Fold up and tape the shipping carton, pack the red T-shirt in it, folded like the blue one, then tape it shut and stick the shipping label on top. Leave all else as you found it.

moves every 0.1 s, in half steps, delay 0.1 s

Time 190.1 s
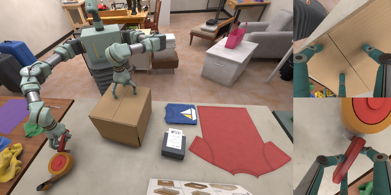C545 R370669341499600499400499494052t500500641i539532648m460532648e335594399 L459626395499600500595501470109t500563647i553469646m445468647e510576442

R502512504 Li499501501
R502514504
R501514503503500499500
R501514503504500498500
R501512503 Li500501500
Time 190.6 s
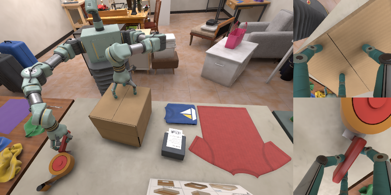C545 R370672341499600498400499494052t500500641i539532648m460533648e335596399 L459626395499600500595501470109t500563647i553469647m445468647e510576442

R501512503
R502512504503500499500
R502512504 Lt500499500i501500500
R502512504
R501512503
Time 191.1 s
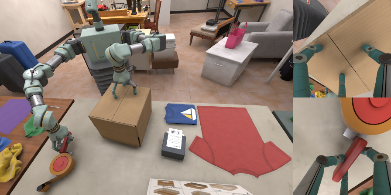C545 R371676341499600499400499494052t500500641i539532648m461533648e336598399 L459626395499600500595501470110t500563646i554469646m445468647e510576442

R501512503
R502512501 Li502500500
R503508502 Li502500501
R503504502 Lm502502500
R502502504 Lt500499501
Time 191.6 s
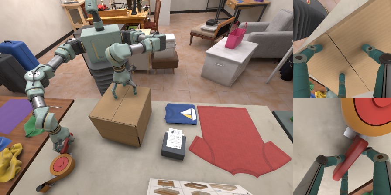C545 R371679340499600499400499494052t500500640i539533648m461533648e337600399 L459626395499600500595501470110t500563646i554469647m445468647e510576442

Li503499500
R501498506504500501500
hold
hold
Rt500515488i495489500m505489499 L503512502500500500500i504498500
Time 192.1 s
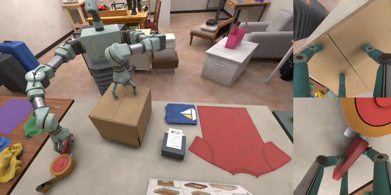C545 R371679340499600500400499494052t500500640i539533648m462532648e338600399 L458626395499600500595501470109t500563647i554469647m445468646e510576442

R501498503500500500500t500507495i498495500m502495500
Rt500499500i501500500m499500500
Rt500498500i502500500m498500500
Rt500497500i503501500m497501500 Lm501502501
R502496504t500497500i504501500m496501500 Lt500500499
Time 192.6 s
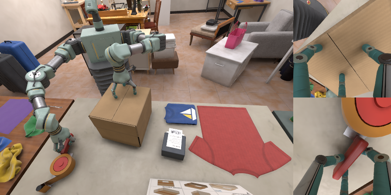C545 R370680340499600499400499494055t500498641i540534647m461534648e338600399 L458626395499600500596501471110t500563647i554469647m446468646e510576442

Rt500483503i510502500m490502500
R502496504t500465505i518503499m482503499
Rt500459505i520503499m480504499 Li504498499m500502500
Rt500467503i514502499m486502499 Lt500500501
Rt500480500i506499499m495499499
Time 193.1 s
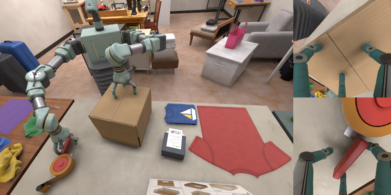C545 R371679341499600500400499494104t500460647i559538647m441537647e338600399 L458626395499600500596501470111t500563646i556468647m446468647e510576442

Rt500491500i499497500m501497500
Rt500496500i496496500m504496500 L503512502i501499500
Ri495496500m505496500 Li500499500
Rt500499500i495497500m506496500 Lm500501501
Ri496497500 Li499500501
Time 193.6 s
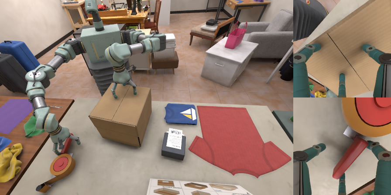C545 R371679341499600500400499494108t500446647i558534646m444533647e338600399 L458626395499600500595501470112t500564647i558467646m445469646e510576442

Ri497497500m504498500
Ri497497500m503498500 Li498500501
Rm504497500
Rm505497500 Li497501500
Rm505497500 Lm499501500
Li496501500
Lm499500500
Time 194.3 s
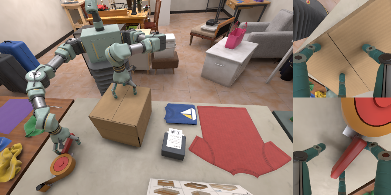C545 R371679341499600500400499494100t500446647i555532646m451528647e338600399 L458626395499600500595501470112t500564647i557467646m445469647e510576442

Ri499499501 Li496501501
Li496501501
Ri500499501 Li495502501
hold
hold
Li495502501
Li494502501m499499501
Ri500500499 Lt500499501
Ri501500499 Li494503501
Lt500499500
L503514502m499499500
hold
L503512502
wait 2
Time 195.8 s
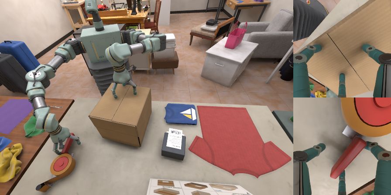C545 R371679341499600500400499494100t500446647i555532646m452527647e338600399 L458626395499600500595501470111t500563647i555468647m445469647e510576442

Lm499499500
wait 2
Li496504500m499499499
hold
Li496504501
hold
Lm499498500
R501496503t500502500i495497500m504498500
R496496502 Li497503501m499498501
R491496503i495497501m504498500
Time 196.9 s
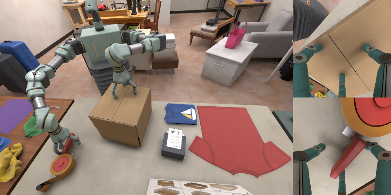C545 R371679341499600500400499494098t500446647i555532646m453527647e338600399 L458626395499600500595501470110t500563646i554469647m445468646e510576442

R486498503i495497501m504498500
R484498502i495497500m504497500
R487498501t500496500m504497500
R492498502i496498500m504497500 Li498503501
Ri496498500m504498500
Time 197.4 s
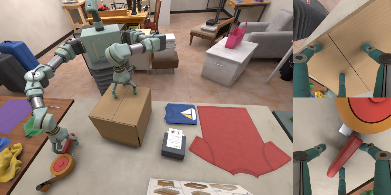C545 R368679340499600500400499494087t500447647i547527647m459524647e336600399 L458626395499600500595501470110t500563647i554468647m445468647e510576442

R498498503i496498500m505498500
Ri496498500m505498500
Ri496498500m505497500
Ri496497500m505497500
Ri496497500m505497500 Lm498498500
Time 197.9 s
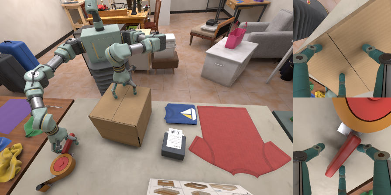C545 R367679340499600500400499494081t500444647i542524647m465520647e336600400 L458626395499600500595501470110t500563647i554469647m445468647e510576442

Ri496497500m505497500
Ri496498500m505497500 Li499502500
Ri495498500m505497500
Ri495498500m505497500
Ri495498500m505497500
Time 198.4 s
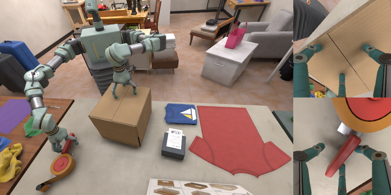C545 R367679340499600500400499494071t500444647i536521647m472516647e336600400 L458626395499600500595501470110t500563647i554468647m445468647e510576442

Ri496497500m505497500
Ri496497500m505497500
Ri496497500m505497500
Ri495497500m500499500
Ri495498500m499500499 Li500502501
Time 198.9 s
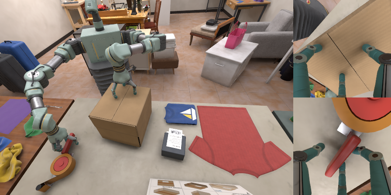C545 R367679340499600500400499494061t500444647i530517647m479513647e336600400 L458626395499600500595501470110t500563647i554468646m445468647e510576442

R502496504i495497500
R503496509i495497500
R504496515500502500500i495497500 Lt500500501m498498499
R504496522500504500500i495497500 Li500502500
R505496528500506500500i495497500
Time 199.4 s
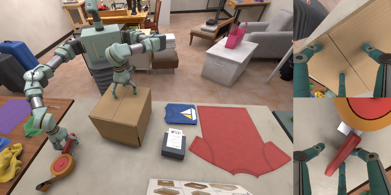C545 R367679341499600500400499494056t500444647i523514647m478513646e335600400 L458626395499600500596501470110t500563647i554469647m445468647e510576442

R506496533500508500500i495497500 Lm500501500
R509498537500510500500i495496499 Lt500499500i500501500
R511498541500510500500i494496499 Lm501502501
R511498544500510500500i495496499
R510496546500510500500i495497500 Li501500501m502502501
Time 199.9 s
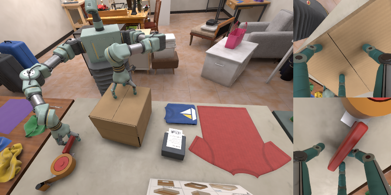C545 R368679348499600500400499500052t500444647i517510647m478513646e329599401 L458626395500600500595500470112t500564647i554469646m444467646e510576442

R509498547500510500500i496497500 Lt500498500
R509498547500512500500i496497500 Lm502503501
R510498546500512500500i495497500
R512496547500512500500i495497500 Li501500500
R510496546500510500500t500502500i498498499m502499500 Lm503503501
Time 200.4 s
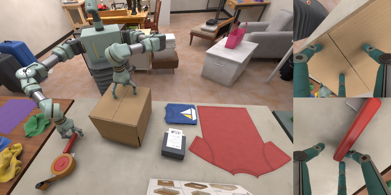C545 R370679357499600499400499508047t500444647i511507647m478513646e323598404 L458626395499600501596501470112t500564647i554469647m444467646e510576442

R509498547502510501500t500511499i490493492m511494495 Li501499500m503504501
R510498546502510501500t500523497i479487483m523487487
R510498546500510500500t500532493i471483474m531482478
R508496544500510500500t500499501i508505507m493504505
R508496544500510500500t500498503i512511514m491504508 Lt500498500m504505500
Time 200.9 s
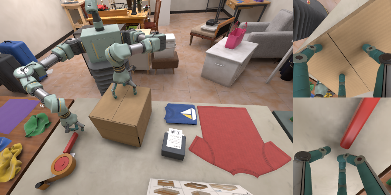C545 R372679367499600500401499516019t500466644i493491633m494505639e319597405 L458626395499600500595501470112t500564647i554469647m444467647e510576442

R508496542501510498500t500498503i516513517m490504509 Li502499500
R509498537500510500500t500504500i506506506 Lt500497500
R506498531500508500500t500473500m503498501
R506498526t500470500m504498500 Li502499500m503503501
R505498518502504501500t500484499m504497500 Lt500498501
